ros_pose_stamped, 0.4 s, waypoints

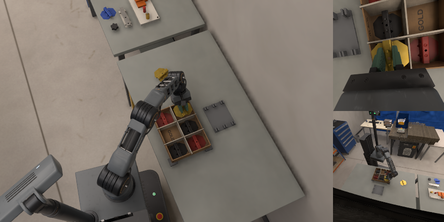R 371 -415 86, -58 -9 -81, -14 99 -1, 20. Base. Camera -243 -131 1613, 38 -12 -92, -26 -97 2
pose: {position: {x: 0.3711, y: -0.4152, z: 0.0863}, orientation: {x: 0.066, y: -0.948, z: 0.025, w: 0.309}}
gripper: {position: 0.0198}
base: {forward: 0.0000, left: 0.0000, turn_left: 0.000}

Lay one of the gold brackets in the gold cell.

pose: {position: {x: 0.3725, y: -0.4139, z: 0.0549}, orientation: {x: 0.067, y: -0.950, z: 0.024, w: 0.303}}
gripper: {position: 0.0000}
